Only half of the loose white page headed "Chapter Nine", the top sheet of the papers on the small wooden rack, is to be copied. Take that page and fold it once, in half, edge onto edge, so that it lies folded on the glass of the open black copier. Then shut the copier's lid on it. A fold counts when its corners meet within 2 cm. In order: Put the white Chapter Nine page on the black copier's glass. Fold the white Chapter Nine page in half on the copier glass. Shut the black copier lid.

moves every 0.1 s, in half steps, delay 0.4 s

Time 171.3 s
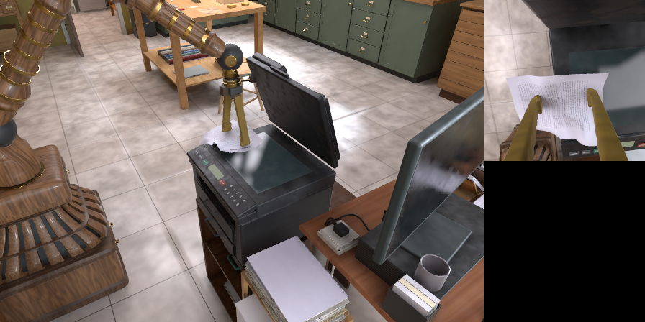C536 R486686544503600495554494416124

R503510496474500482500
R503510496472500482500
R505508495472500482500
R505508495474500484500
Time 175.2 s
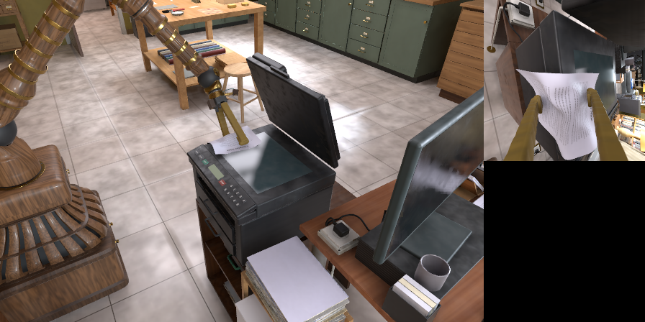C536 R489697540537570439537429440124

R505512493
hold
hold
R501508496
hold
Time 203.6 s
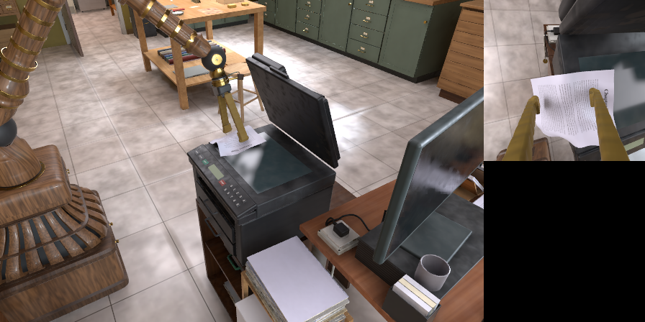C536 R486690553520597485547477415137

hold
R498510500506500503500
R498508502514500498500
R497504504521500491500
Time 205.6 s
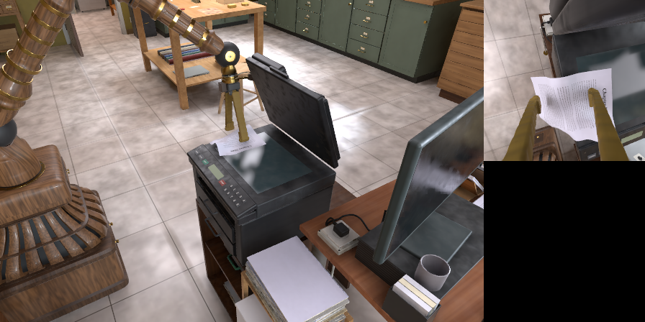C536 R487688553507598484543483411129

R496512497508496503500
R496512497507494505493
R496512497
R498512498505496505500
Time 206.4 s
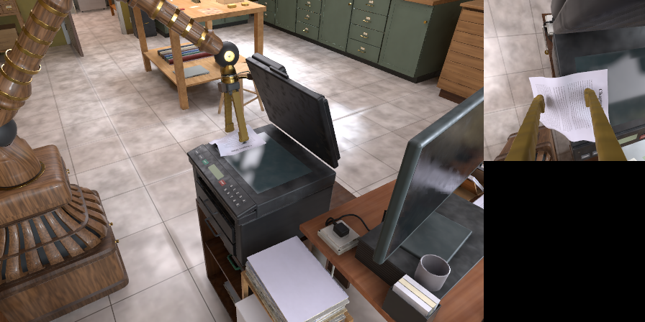C536 R487687551508599485548483414111

R498512500
hold
hold
R498516500500500500497
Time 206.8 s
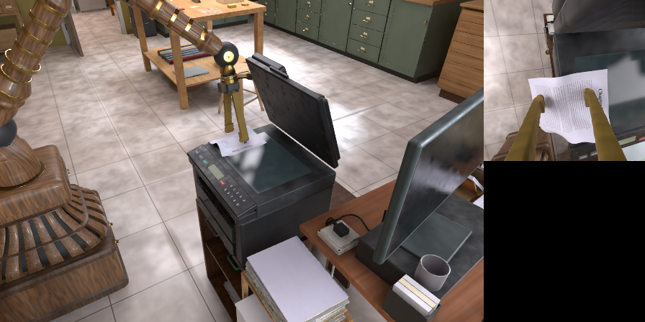C536 R487687550509599486550483415111

R498518498494498497494
R498518498494498497500
R498516498494500497491
R498518498494500497500
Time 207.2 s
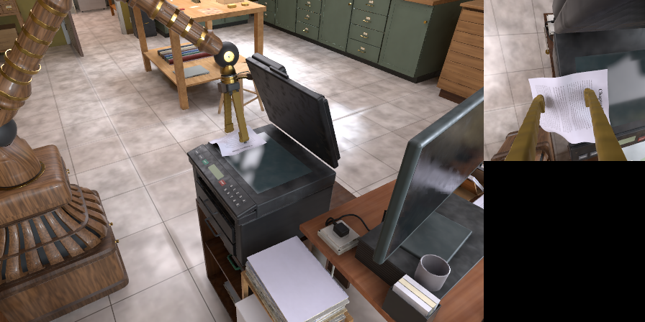C536 R487687550509598485550483415110

R498518498496500497493
R500518498496500497500
R500518498496500499492
R498518498496500499500
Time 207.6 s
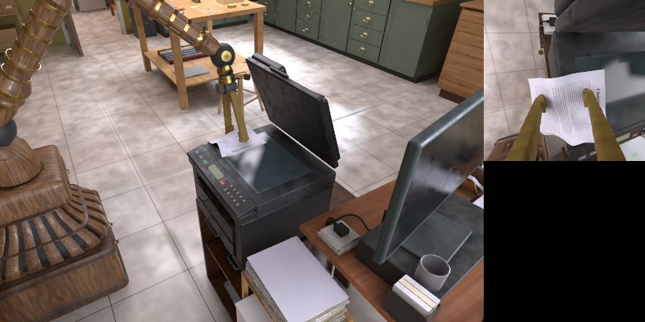C536 R487689549514596476549473417104

R499518496496500497493
R501518496496500497500
R498518498496500499494
R499518496496500497500
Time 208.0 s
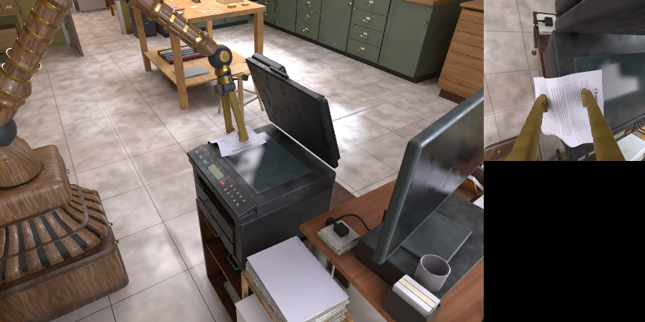C536 R488689549518593469548464420095

R501518496496500497493
R501516496494502497500
R501518496494502497492
R499516496496500497500
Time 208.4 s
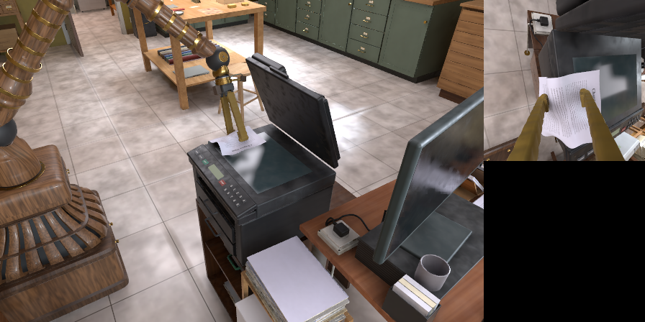C536 R488690548522590462546456423088

R499516496496500499490
R501516496494500499500
R501516496494500497500
R501516494496500497494
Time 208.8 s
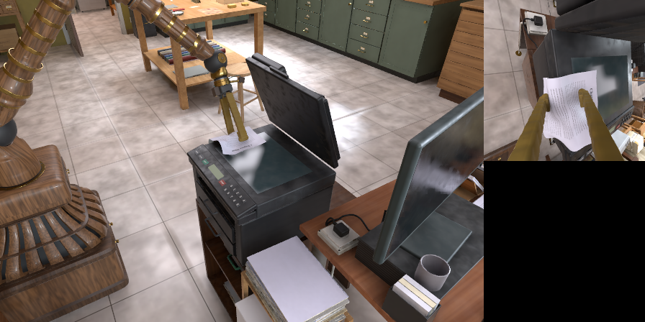C536 R489690547527585455543448427080

R501516494496500497500
R501516494494500497500
R503514492494500497500
R503512490496500499500
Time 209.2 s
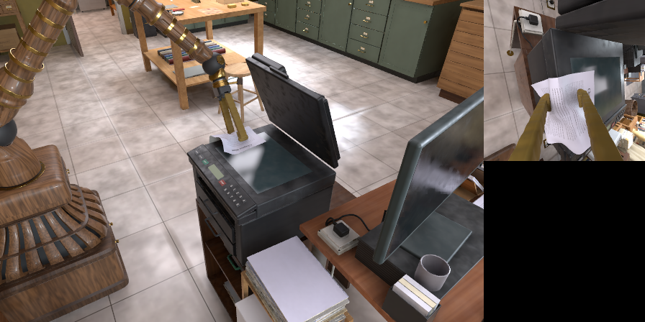C536 R490690546530580449541440431072

R503512490500500500507
hold
hold
hold
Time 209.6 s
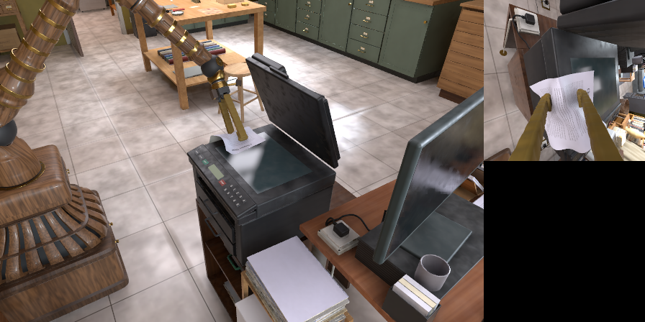C536 R490691546533577445539436434072

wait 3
R501512494505500505510
R499510496511500508512
R498506502513500508500
R497504504513500508503
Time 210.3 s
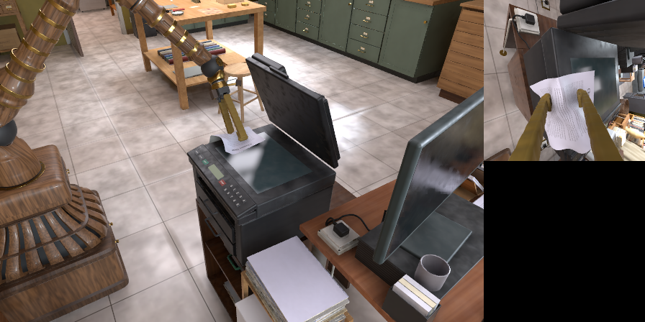C536 R490691546533577445539436434072

R495506505513498508500
R496504503515498508500
R495504505515500510500
R497504506515500510505
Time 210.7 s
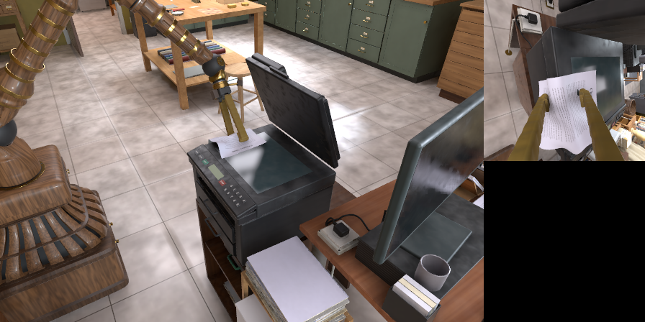C536 R490692546530581449541441430086

R495506505517500510500
R496504503517500510500
R497504504517500510500
R495504505517500510503
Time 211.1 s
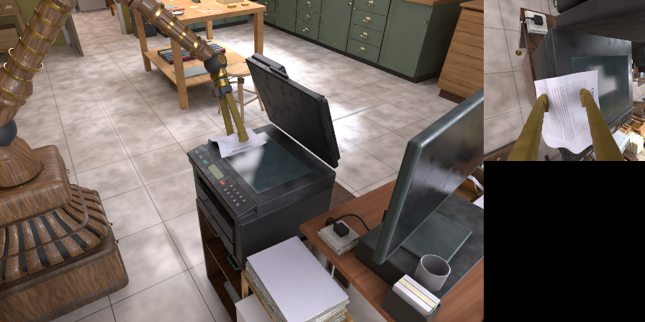C536 R489691547525586457544450426090

R495506505517500510500
R497504504517500510500
R496504503517500510500
R496504503517500510500
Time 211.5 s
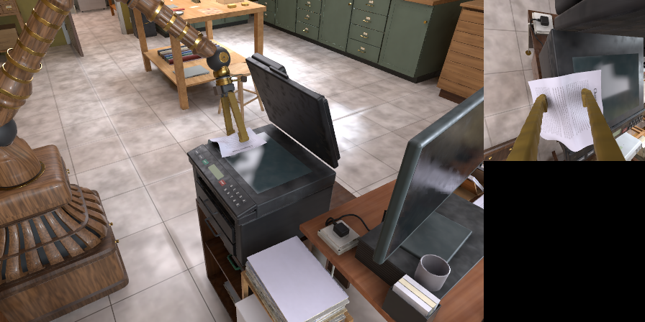C536 R488690548520592466547460421096

R496506503517500510500
R496506503519500511503
R495506505519500513500
R495506505519500513500
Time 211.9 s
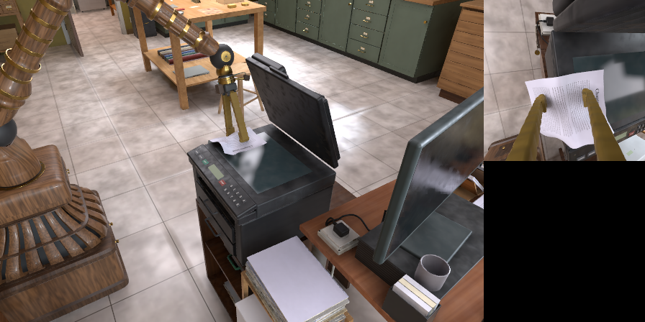C536 R488689548515596475549471418101

R496506503519500511500
R498506502519500511500
R500508502513504508500
R502512502507508505500
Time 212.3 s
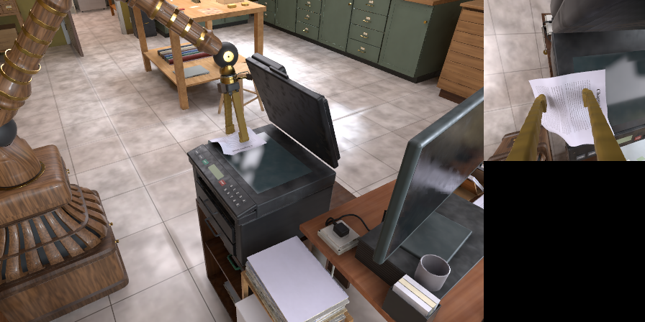C536 R488687549509598485550482415101

R501512504505510505500
R501512504508508503500
R500512502511504495500
R498510502514502488500
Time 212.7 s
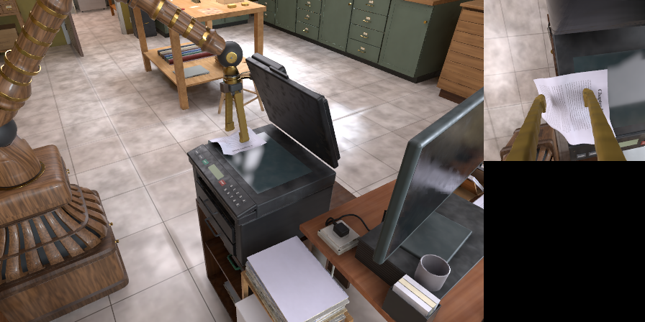C536 R488686549504600493550492414105

R498510502517500482500
R498510502517498482500
R496510499513496492500
R494512501508492499500
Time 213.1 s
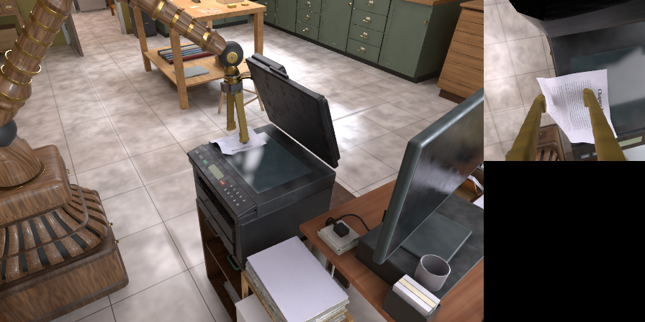C536 R488686550506600494545492411105

R494512501506490501500
R494512501506492503500
R496512501502494512500
R498514502497498520500
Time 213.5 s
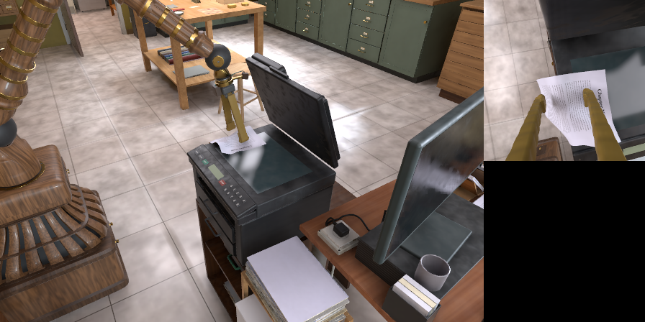C536 R488685550518598501545492411104

R498514502493500521500
R498514502493500521500
R498514502498500516500
hold
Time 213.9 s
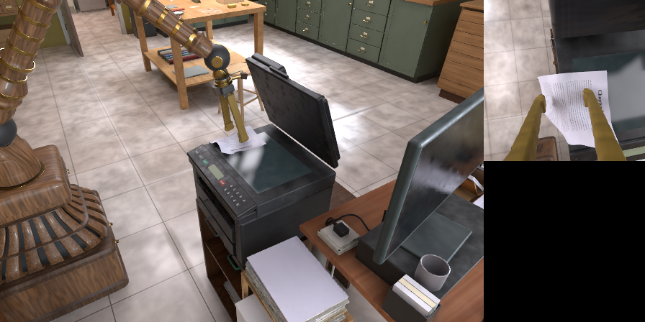C536 R487685549516599500550492414105

hold
hold
hold
R498516500502500500500
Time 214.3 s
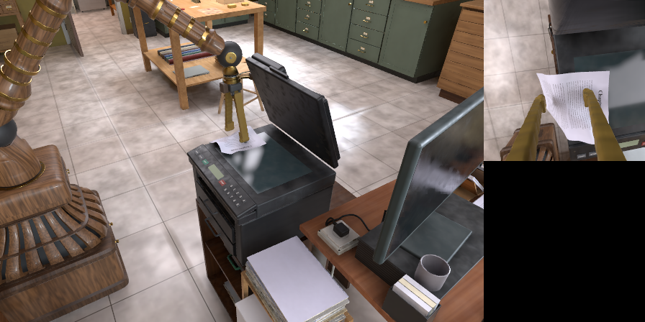C536 R487686550504600493551492414105

R498518500496500497500
R498520502494500497500
R498520502494500497500
R498520500494500497500
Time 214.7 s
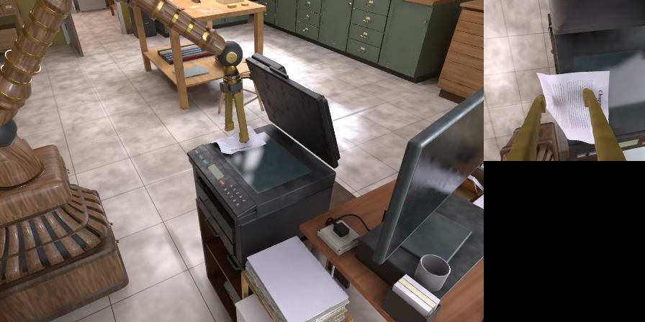C536 R487686550504600493551492414105

R498518500494500497495
R498518500494500497500
R500518500494500497491
R500516498496500497500
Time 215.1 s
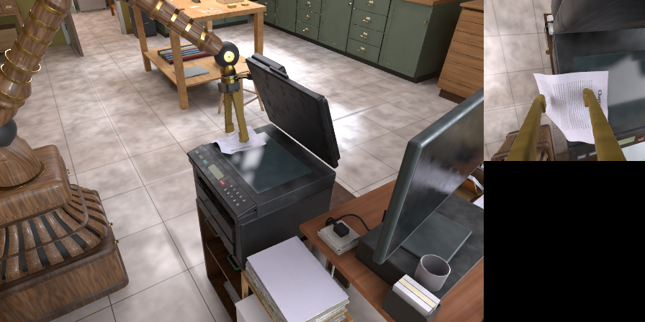C536 R487687549509599485550483415105

R498516498496500499491
R498516498496500499500
R498516498498500498493
R499516496498500498500
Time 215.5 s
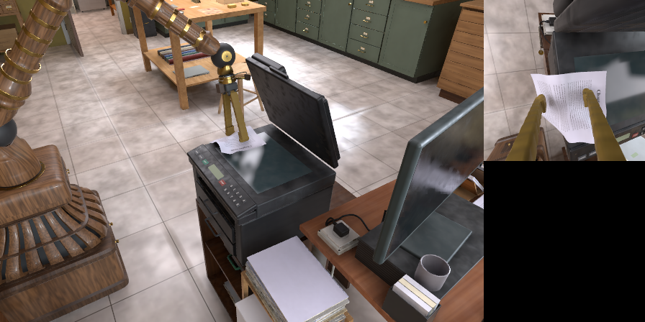C536 R488688549514596477549473417102

R501516496496500499493
R501516496496500499500
R498516498496500499490
R501516496496500497500
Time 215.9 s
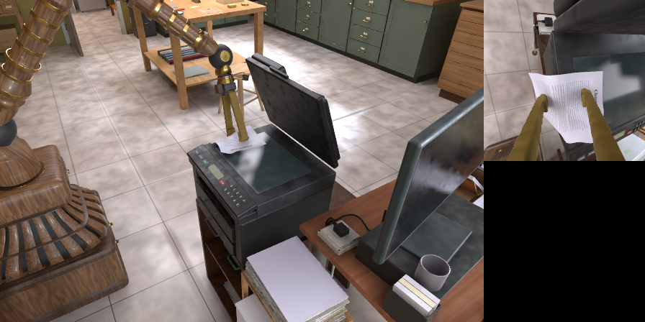C536 R488689548518594471548465419091

R501516496496500497500
R498516498496500499495
R501516496496500499490
R501516494496500497500
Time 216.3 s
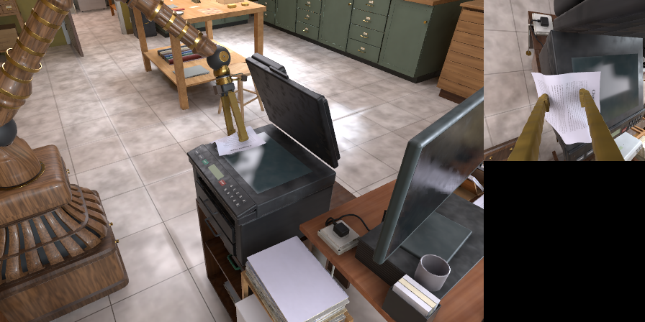C536 R489689547521591464546458422083

R501516496494500497490
R499516496494500497500
R499516496496500497500
R501516494496500499500
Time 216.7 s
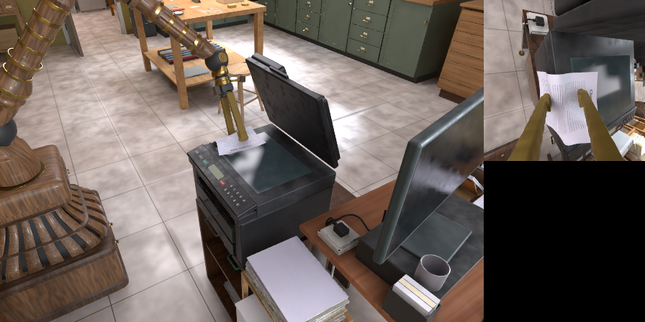C536 R489689546525587458545451425073

R501514492496500499490
R503512492498500498497
R503512492500500500500
hold
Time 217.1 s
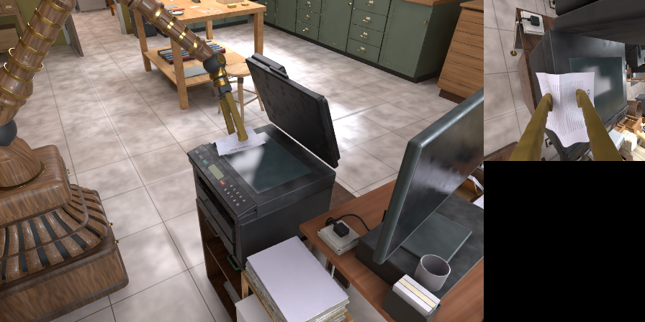C536 R490690546529583452542444429066

hold
R503512492
hold
hold
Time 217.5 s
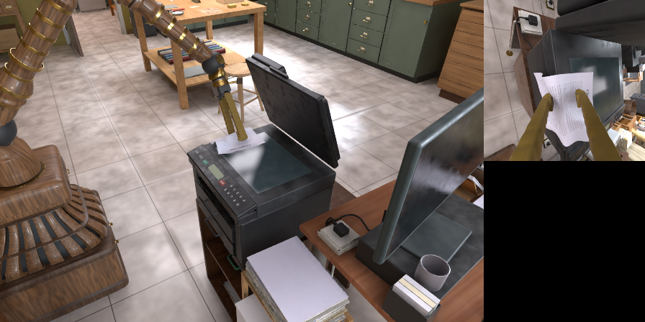C536 R489690546530581449541441431064

R503512492502500500509
hold
hold
hold
R501512494505500505510
